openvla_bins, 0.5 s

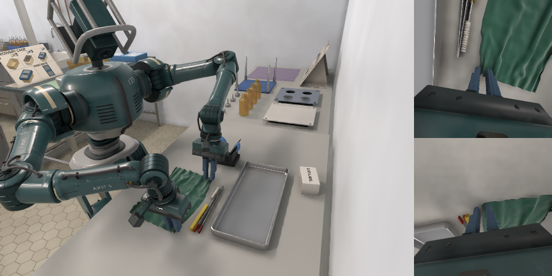R -87 232 710, 13 77 63, -91 -15 38, 14. L 7 127 898, -4 95 31, -91 -16 38, 14. Base. Camera 1440, -5 -88 -48

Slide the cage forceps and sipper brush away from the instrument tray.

141 110 128 128 128 128 56 116 112 126 127 128 128 43 128 128 128
